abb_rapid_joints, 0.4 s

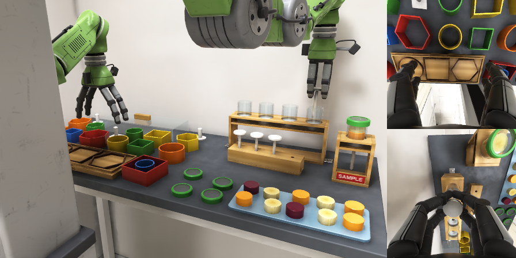R joints 12 35 40 33 128 138 -64, 639 -319 200, 0 0 -100, -100 0 0, 0, tips 18 -4 146, 18 8 146, -18 7 147, -18 -6 146. L joints 12 -39 76 77 117 152 -165, 394 262 138, 0 0 -100, 0 -100 0, 126, tips 18 74 147, 18 -74 147, -18 -74 147, -18 74 147. Torso joints 805. Base. Camera -295 -391 387, 85 43 -31, 44 -90 -2
T_ROB_R: MoveAbsJ [12.3,35.1,39.8,32.9,127.9,137.6,-64.3], vmax, fine, tool0;
T_ROB_R: g_MoveTo 0.0;
T_ROB_R: Set_thumb [18.3,-4.2,146.4];
T_ROB_R: Set_index [18.4,7.9,146.3];
T_ROB_R: Set_middle [-18.4,6.7,146.7];
T_ROB_R: Set_ring [-18.4,-5.7,146.1];
T_ROB_L: MoveAbsJ [11.8,-38.6,75.6,77.1,116.8,151.6,-165.0], vmax, fine, tool0;
T_ROB_L: g_MoveTo 126.1;
T_ROB_L: Set_thumb [18.4,74.0,146.6];
T_ROB_L: Set_index [18.4,-74.1,146.5];
T_ROB_L: Set_middle [-18.4,-74.1,146.5];
T_ROB_L: Set_ring [-18.4,74.1,146.5];
Set_torso [805.4];
Set_base [0.0,0.0,0.0];

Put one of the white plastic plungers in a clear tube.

T_ROB_R: MoveAbsJ [12.4,35.4,35.9,34.3,130.7,133.6,-61.6], vmax, fine, tool0;
T_ROB_R: Set_thumb [18.2,0.2,144.4];
T_ROB_R: Set_index [18.4,1.3,143.4];
T_ROB_R: Set_middle [-18.4,0.5,144.3];
T_ROB_R: Set_ring [-18.4,0.0,143.8];
Set_base [0.1,0.0,0.0];
